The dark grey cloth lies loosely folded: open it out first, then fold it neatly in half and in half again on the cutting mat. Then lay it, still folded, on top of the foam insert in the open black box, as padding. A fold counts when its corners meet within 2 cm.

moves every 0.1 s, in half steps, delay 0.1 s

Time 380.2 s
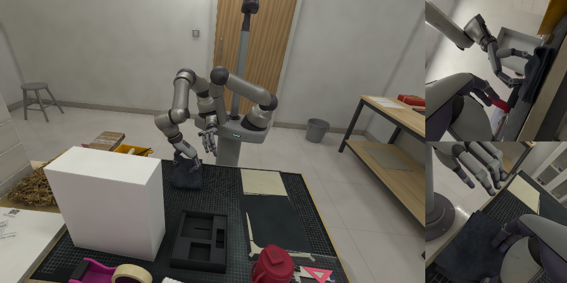C530 R476656455480598500598520499056t517515637i526587638m505587638r485588634 L508654483530558424537566565080t517497637i527401638m506400638r484400634

R501502524m500501500
R501500527
R501500527i500501500
R501500524
R501502521
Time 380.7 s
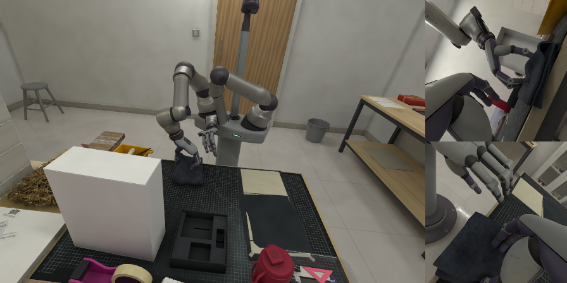C530 R476656461480598500598520499056t517515637i526587638m505588638r485588634 L508654483530558424537566565080t517497637i527401638m506400638r484400634

R501500518
hold
R500500503
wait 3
Rm500500501
hold
hold
R497470503500500497500t500497500i500503500m500503500r500503500 Lt500502500i500498500m500498500r500498500
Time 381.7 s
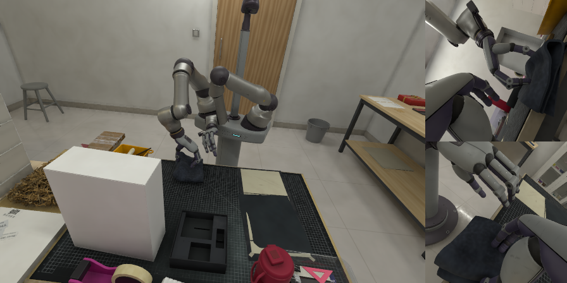C530 R477656465480598500598520499056t517515637i526587638m506588638r485588634 L508654483530558424537566565080t517497637i527401638m506400638r484400634

R489442506500500494500t500492500i501510500m500510500r499509500 Lt500506500i501494500m500494500r499494500
R470446515499504487500t500490500i501511500m500511500r499510500
R449466525499508479500i501507500m500507500
R431476535499510473500i500502500
R421478542497510469500m500500499 L496500499
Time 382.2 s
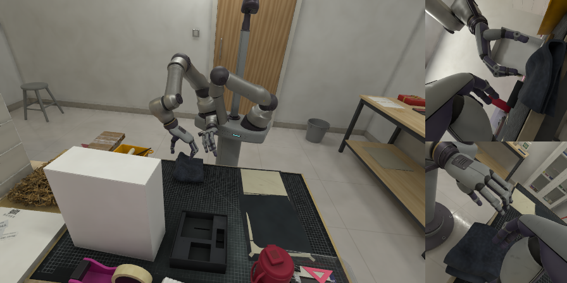C530 R471646468490599500599510496075t517506637i527598638m505598638r484597634 L508654483530558424537566565092t516503637i527395638m505394638r483394634

R415480545497510466500i500499500 L475502500497502503500
R415482545497512466500 L453504501496502507500
R422482541497512469500 L443508503497500508500
R428486541497512469500 L442510504497500508500
R433490541494518472500 L443516503496500510500
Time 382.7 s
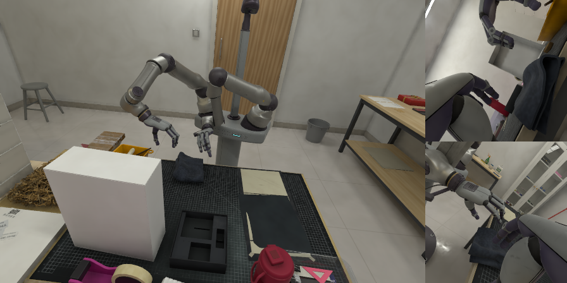C530 R450640480520598496597480486077t517505637i527597638m506598637r484598634 L499655483527558423535569564092t516503637i527395638m506394638r483394634

R438492539494524477500 L445520501496500510500
R443494539494528480500 L448522501496500510500
R445496541493530482500 L450526501497500508500
R448498541492528483500 L459522501497500508500
R450498538493528482500 L467518501
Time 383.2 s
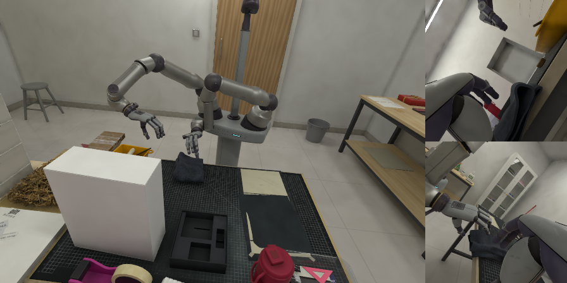C530 R434637490539591483584458467077t517505637i527597638m506598637r484598634 L484661483523557421528574561092t516503637i527395638m505394638r483394634

R450498538493528482500 L482510501499502504500
R457498534493526484500 L494502500
R473498521496516490500
R490500507499506496500
R500500500
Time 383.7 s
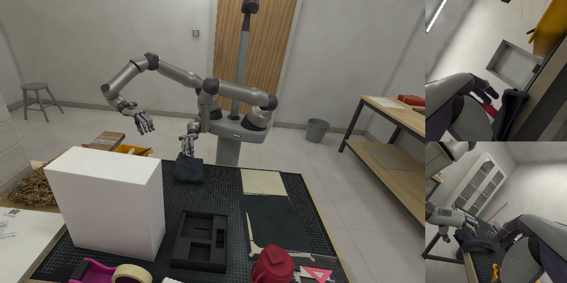C530 R422636498546583467567444452077t517505637i527597638m506598637r484598634 L480663483521556420526575560092t516503637i527395638m506394638r483394634

hold
Lt500502500i500498500m500498500r500498500
L499504493499498499500t500507500i501494500m500493500r499493500
L499506484497496500500t500506500i501494500
L500508477496494501500
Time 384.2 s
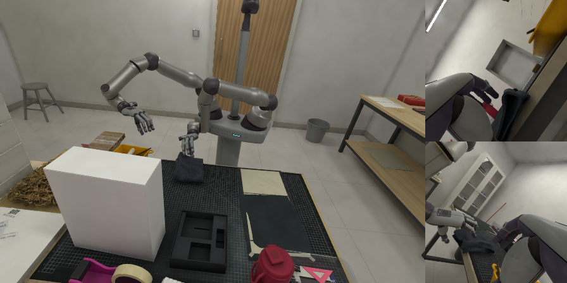C530 R422636498546583467567444452077t517505637i527597638m505598637r484598634 L480663482521556420526576560098t516506637i528392638m506392638r483391634

L499506473496496501500
L496504467497498500500
L497502466
L499498473
L499496479
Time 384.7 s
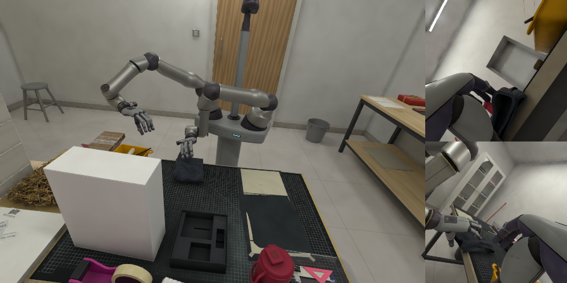C530 R422636498546583467567444452077t517505637i527597638m506598637r484598634 L479665475524554419524577559105t516509637i528388638m506387638r483387634

L499492487
L500490494
hold
L500498500
hold
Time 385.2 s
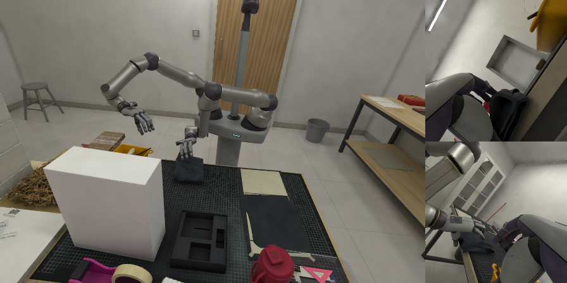C530 R422636498546583467567444452077t517505637i527597638m506598637r484598634 L479663472524554419524577559105t516510637i528388638m505387638r483387634

hold
Lt500496500i500504500m500503500r500503500
L500504503499502501500t500491500i499509500m500509500r501508500
L501506504t500488500i499513500m500512500r501512500
L501506501500500500500t500489500i499512500m500512500r501512500
L501504501t500488500i499512500m500512500r501511500
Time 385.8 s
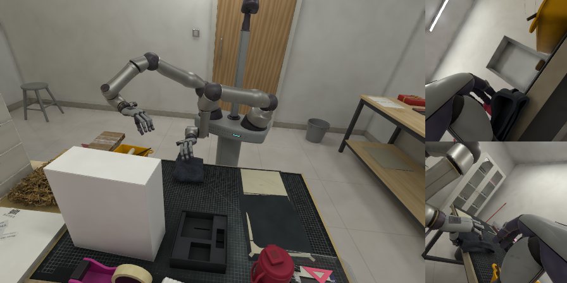C530 R422636498546583467567444452077t517505637i527597638m505598637r484598634 L479664472523554419524578558084t517499637i527399638m506397638r484397634

L501504501t500487500i499512500m500512500r501512500
L503502503t500501500i499512500m500512500r501512500
Lt500497500i500501500m500501500r501507500
L500498503t500491500i500502500m500500499r500505500
L501498504m500499500
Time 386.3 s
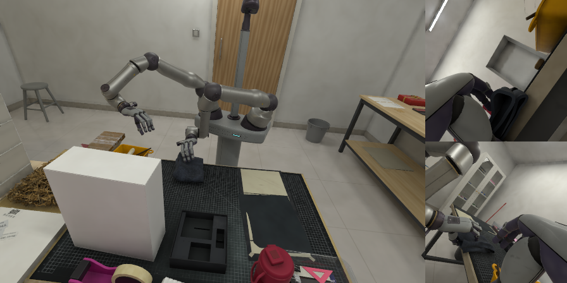C530 R422636498546583467567444452077t517505637i527597638m505598637r484598634 L480664473523554419524578558064t516492637i526413638m506411638r485413634

L501494504
L503494503t500493499i500503499m500503500r500503500
L500494503i500504500m500503500r500504500
L500494503t500494500i500504500m500504500
L501494504t501495500i500503500m500503500r500503500
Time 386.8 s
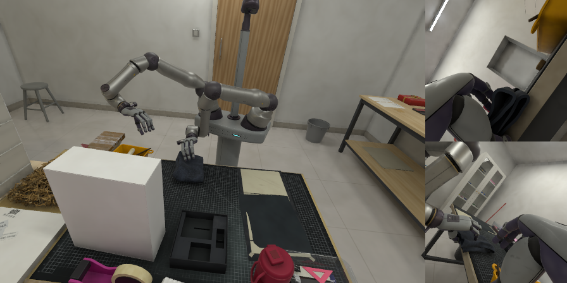C530 R422636498546583467567444452077t517505637i527597638m505598637r484598634 L480663474523554419524578558051t516482636i525417638m505413637r485417634

L503494503t501495500i500503500m500503500r500503500
L503494503t500495500i500503500m500503500r500504500
Lt500501500i500498500m500501500r500497500
hold
L500500500t499503500
